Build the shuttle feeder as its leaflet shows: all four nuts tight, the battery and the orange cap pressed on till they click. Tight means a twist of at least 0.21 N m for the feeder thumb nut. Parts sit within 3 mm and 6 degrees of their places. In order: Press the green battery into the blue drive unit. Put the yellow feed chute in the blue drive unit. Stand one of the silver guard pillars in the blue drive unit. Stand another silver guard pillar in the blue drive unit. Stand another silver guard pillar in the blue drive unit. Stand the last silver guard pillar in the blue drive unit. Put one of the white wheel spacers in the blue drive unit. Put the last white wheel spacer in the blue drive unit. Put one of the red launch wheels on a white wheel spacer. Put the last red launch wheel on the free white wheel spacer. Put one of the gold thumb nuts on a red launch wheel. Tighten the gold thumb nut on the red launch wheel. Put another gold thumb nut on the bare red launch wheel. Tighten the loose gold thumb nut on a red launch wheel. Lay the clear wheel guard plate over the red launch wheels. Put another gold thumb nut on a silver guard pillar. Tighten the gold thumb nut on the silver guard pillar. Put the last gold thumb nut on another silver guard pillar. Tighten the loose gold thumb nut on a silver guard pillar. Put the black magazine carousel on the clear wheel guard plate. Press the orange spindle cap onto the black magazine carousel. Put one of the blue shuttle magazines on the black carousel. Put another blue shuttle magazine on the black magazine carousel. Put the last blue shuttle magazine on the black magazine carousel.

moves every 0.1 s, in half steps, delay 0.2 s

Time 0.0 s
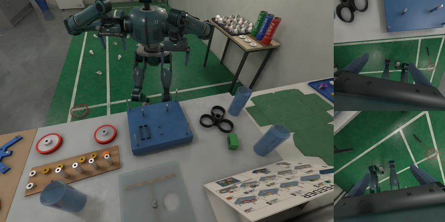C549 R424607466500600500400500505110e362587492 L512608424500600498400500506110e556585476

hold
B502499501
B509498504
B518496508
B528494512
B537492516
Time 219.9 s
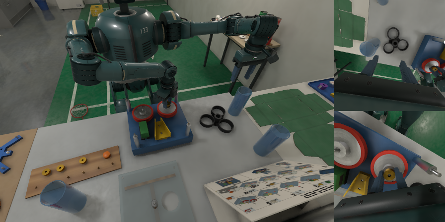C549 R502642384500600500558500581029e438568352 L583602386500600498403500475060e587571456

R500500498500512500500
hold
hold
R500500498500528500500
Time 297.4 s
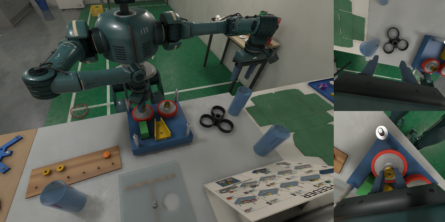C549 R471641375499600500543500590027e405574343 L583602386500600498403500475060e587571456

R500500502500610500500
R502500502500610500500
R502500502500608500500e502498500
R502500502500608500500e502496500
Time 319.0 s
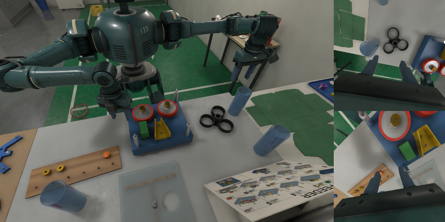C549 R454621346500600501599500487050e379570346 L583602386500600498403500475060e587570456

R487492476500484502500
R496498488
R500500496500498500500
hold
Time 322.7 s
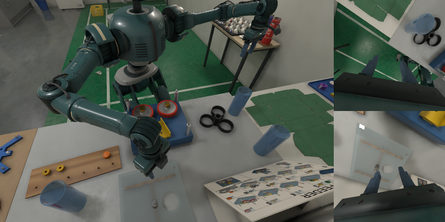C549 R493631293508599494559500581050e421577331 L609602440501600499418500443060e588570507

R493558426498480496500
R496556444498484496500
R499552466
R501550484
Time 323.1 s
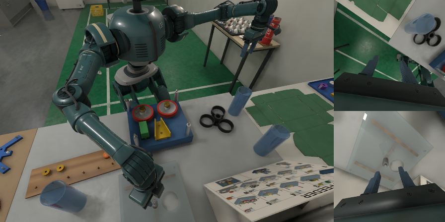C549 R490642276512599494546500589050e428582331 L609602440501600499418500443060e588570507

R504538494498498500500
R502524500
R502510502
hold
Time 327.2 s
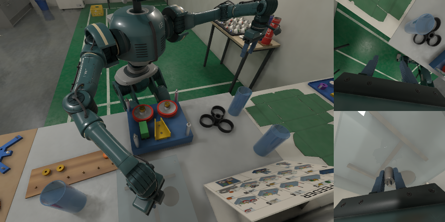C549 R491652276513599493544500590023e432589332 L609602440501600499418500443060e588570507

R495426522e472462497
R495426526500504500500
R495430538500512500500
R498436548500518500500
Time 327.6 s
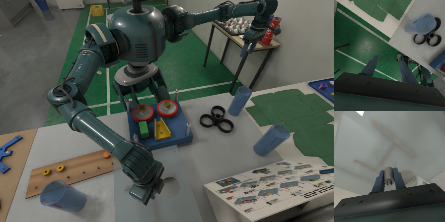C549 R491639280513599493544501590023e426581331 L609602440501600499418500443060e588571507

R498448552500520500500
R500454552500522500500
R500464554502524500500
R500472556502526500500
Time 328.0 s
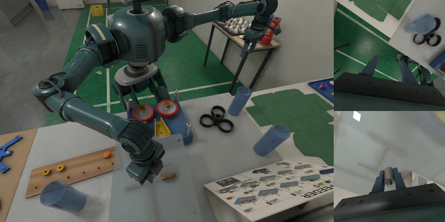C549 R490625290511599491556501583023e419575331 L609602440501600499418500443060e588571507

R500480556500528500500
R500486556500528500500
R500492556500528500500
R502494554500528500500
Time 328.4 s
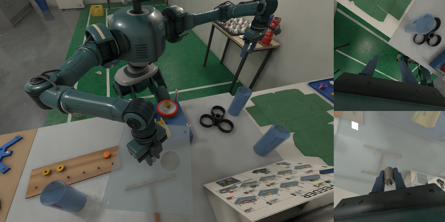C549 R490621302509599489571501570023e414573332 L609602440501600499418500443060e588571507

R500494552502528500500
R500494548502528500500
R502494546500528500500
R502496548500528500500
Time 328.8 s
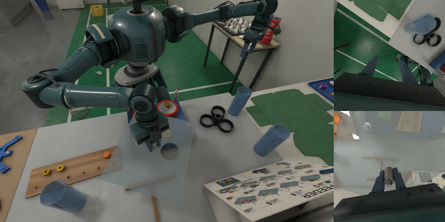C549 R490620313507599488585500553023e412573332 L609602440501600499418500443060e588571507

R500498548500528500500
R498498548500528500500
R498496548500528500500
R496494548502528500500
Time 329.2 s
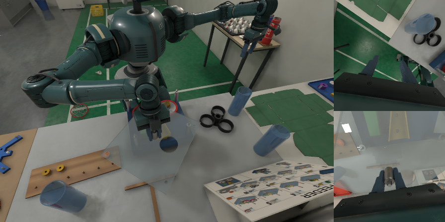C549 R490620323505599486594500534023e413572332 L609602440501600499418500443060e588571507

R498492550502528500500
R500494552500528500500
R502496550500528500500
R500496548500528500500
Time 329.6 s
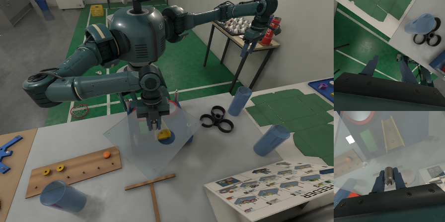C549 R490619333502599486599500513023e414572332 L609602440501600499418500443060e588571507

R500494546502528500500
R500494548502528500500
R500494548500528502500
R498494550500528502500
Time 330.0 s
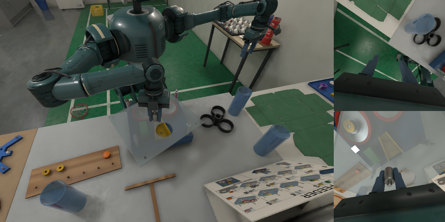C549 R490619343499599486600500491023e418571332 L609602440501600499418500443060e588571507

R500494552500528500500e524486499
R500494556500528500500
R500496554500528500500
R500500550502524500500
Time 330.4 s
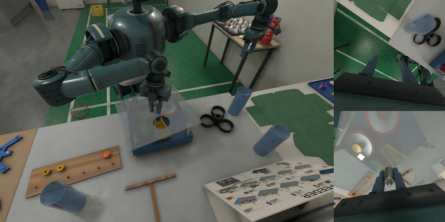C549 R490619353495599486596501473023e423569331 L609602440501600499418500443060e588571507

R500506540
R499514532500504500500
R499520520500500500500
R500522512
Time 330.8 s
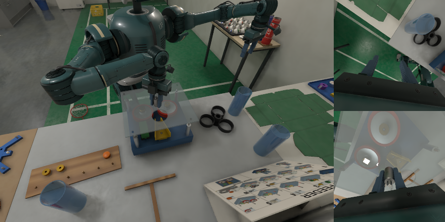C549 R490620363493599487590500457023e429568331 L609602440501600499418500443060e588571507

R500518506
R500510502
R500502500
hold
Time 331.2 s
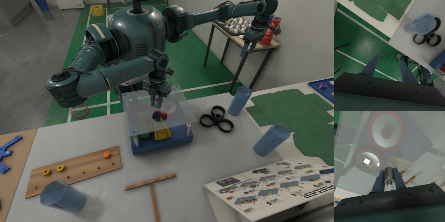C549 R490624366493599487590500457023e431570331 L609602440501600499418500443060e588571507

hold
R500498502
hold
R502502502
R502504500
R500504500
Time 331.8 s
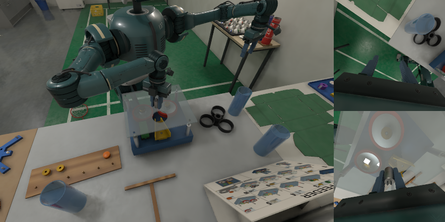C549 R490625366493599487590500457023e431571331 L609602440501600499418500443060e588571507

R500502500
R500502502
R500502502
R498502502
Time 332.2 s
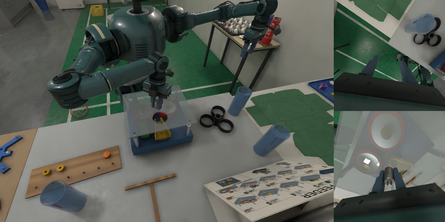C549 R490627366493599487590500457023e431572331 L609602440501600499418500443060e588571507

hold
hold
hold
hold
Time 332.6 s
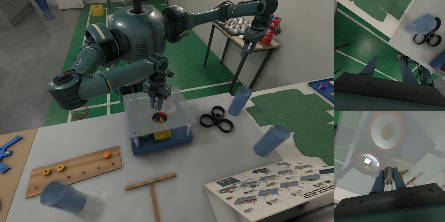C549 R490628366494599488590500457023e431572331 L609602440501600499418500443060e588571507

R500498500498500502500
R500500500
R500502500
R500502500
R500502500
R500502502
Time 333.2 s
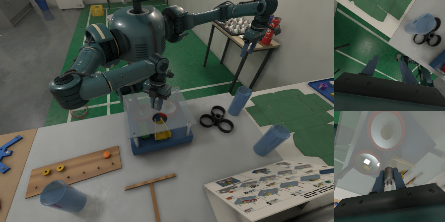C549 R490628366493599487590501457023e431572331 L609602440501600499418500443060e588571507

R502502502
R500502500
R500502500500500500500
hold
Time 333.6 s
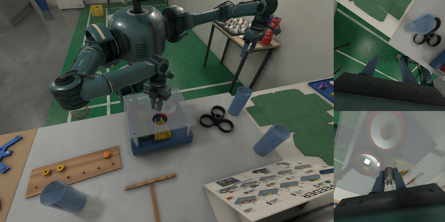C549 R490629366493599487590501456023e431573331 L609602440501600499418500443060e588571507

hold
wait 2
R500498500
R500500500
R500504500
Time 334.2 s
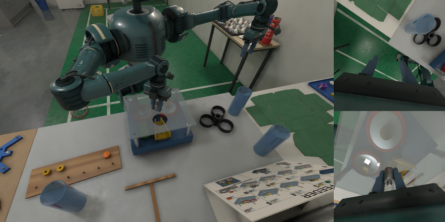C549 R490630366493599487590501456023e431573331 L609602440501600499418500443060e588571507

R500504500
R500504500
R500504502
R500504502
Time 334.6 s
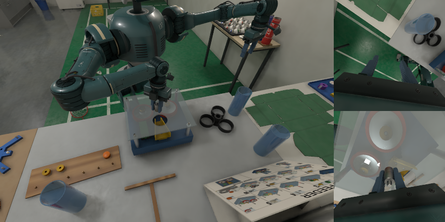C549 R490631366493599487590501456023e431574331 L609602440501600499418500443060e588571507

R500502500
R500502500
R498502500
hold
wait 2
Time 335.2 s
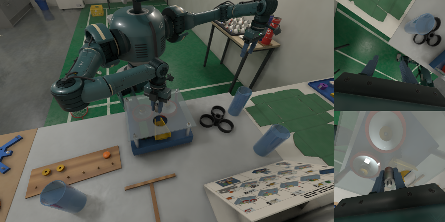C549 R490632366494599487590500456023e431575331 L609602440501600499418500443060e588571507

R498506500498500500522
hold
hold
hold
hold
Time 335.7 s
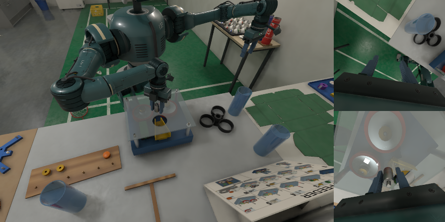C549 R490632366494599487590499456039e431575331 L609602440501600499418500443060e588571507

hold
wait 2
R496500502
R496490502
R498468500
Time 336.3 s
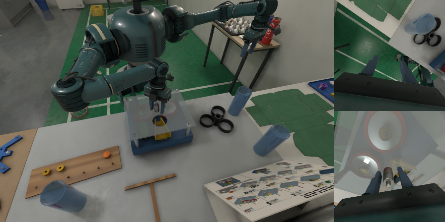C549 R490632366494599486590499456045e431575331 L609602440501600499418500443060e588571507

R500444500
R498438500500496500500
R494450496502488500500e486470503
R480466489502478500500
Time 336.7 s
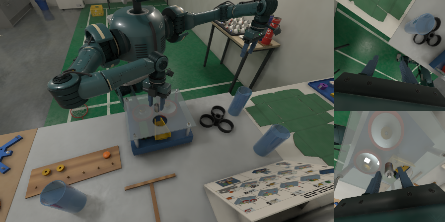C549 R489624366494599486590500457045e431572331 L609602440501600499418500443060e588571507

R461474479504468500500
R449484474504464502500
R445490470504462502500
R445494470504460500500
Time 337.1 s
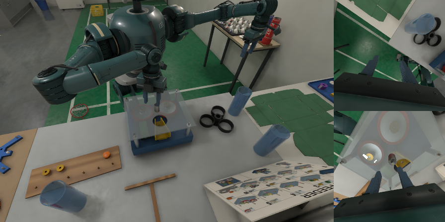C549 R484617363496599488596501474045e423568332 L609602440501600499418500443060e588570507

R447494472504460500500
R447492472502460500500
R449492472502462500500
R449494472504462502500
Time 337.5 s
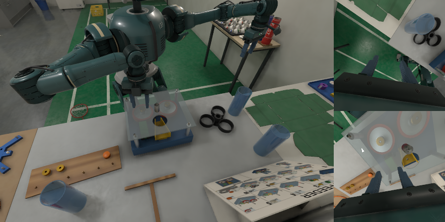C549 R472616357499599490600501502045e405570334 L609602440501600499418500443060e588570507

R449496474504460502500
R447500474502460500500
R445504474502460500500
R445506474502460502500
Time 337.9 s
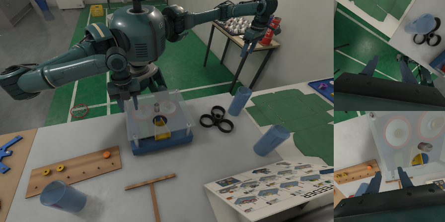C549 R463614352501600492596501526045e390573341 L609602440501600499418500443060e588570507

R449510474500460504500
R451514474500462504500
R449516472500462502500
R449518470500460502500
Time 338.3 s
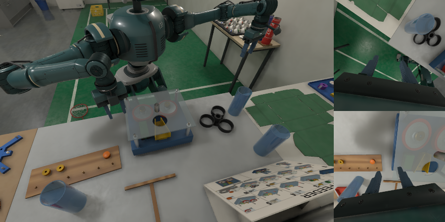C549 R450616345503600494583501556045e376575350 L609602440501600499418500443060e588570507

R449518468500460502500
R449520468500460502500
R447520468500460502500
R447520470500460502500e473508537
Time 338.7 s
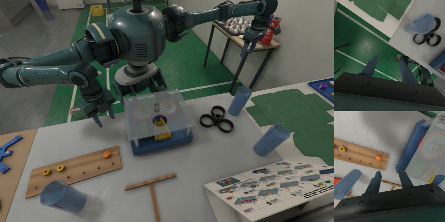C549 R441619340503600495567502575045e367577359 L609602440501600499418500443060e588570507

R447518470500460502500e477508533
R449514470500460502500e481508531 Le502502498
R447512470500460502500
R447514470500462502500
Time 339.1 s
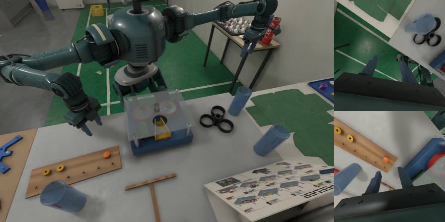C549 R428624332503600497539502592045e361578368 L609602440501600499418500443060e588571507

R445518472500462504500
R447518470500460504500
R449516468500460502500
R447514468500460502500
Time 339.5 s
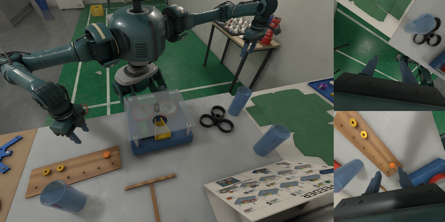C549 R417627326502600498512502599045e358579373 L609602440501600499418500443060e588571507

R445516472500460502500
R445518474500460502500e496506512
R443520474500460502500
R445522474500460502500
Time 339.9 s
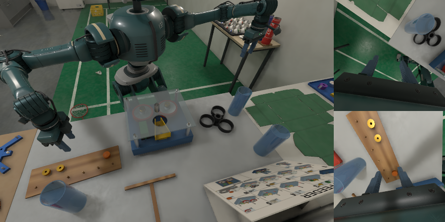C549 R406631320501600499483501598045e356578377 L609602440501600499418500443060e588571507

R449528476500462504500
R453532480500462502500
R459536482500460502500
R463542483500460500500
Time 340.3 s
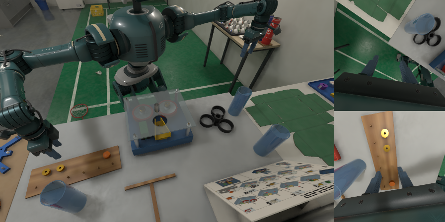C549 R396635315500600499459501591045e355578379 L609601440501600499418500443060e588571507

R467550483500460500500
R469554485500464500500e504506494 Le500500502
R476556489498468500500
R484554493498478500500
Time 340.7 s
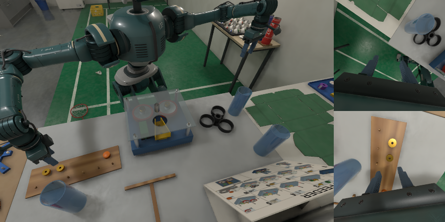C549 R387646311500600500432500573045e355578378 L609602440501600499418500443060e588571507

R492552496500488502500
R498542496
R500532498
R500520500
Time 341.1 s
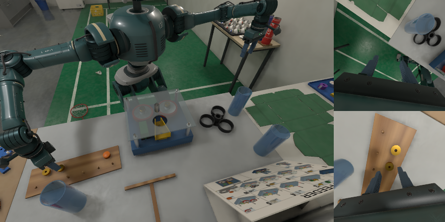C549 R384655309500600500423500564045e357578376 L609602440501600499418500443060e588571507

hold
hold
hold
R500506500
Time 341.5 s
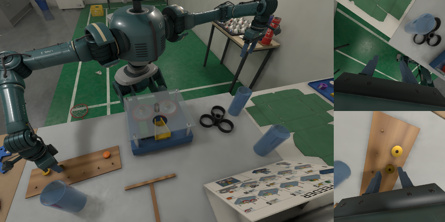C549 R384660309499600500423500563045e357578374 L609602440501600499418500443060e588571507

R498512502
R498520502
R500526504
R500526502
R500522502
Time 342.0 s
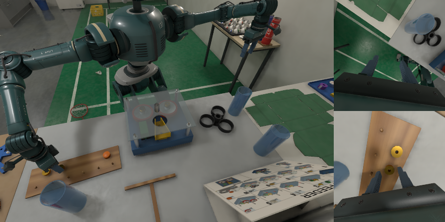C549 R384663309500600499423500563045e358578373 L609602440501600499418500443060e588571507

R500516500
R502510500
hold
hold
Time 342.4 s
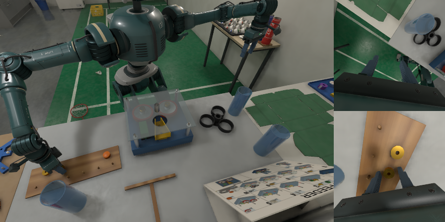C549 R384667310499600499423500563045e359578371 L609602440501600499418500443060e588571507

hold
R500500500500500500493
hold
hold
R500500500500500500493
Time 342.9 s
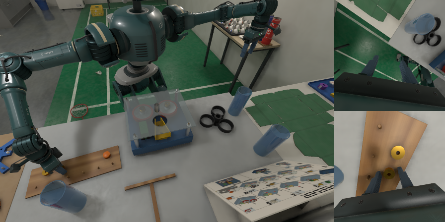C549 R384668310499600499423500563041e359578371 L609602440501600499418500443060e588571507

hold
R500500500500500500493
hold
R500500500500500500493
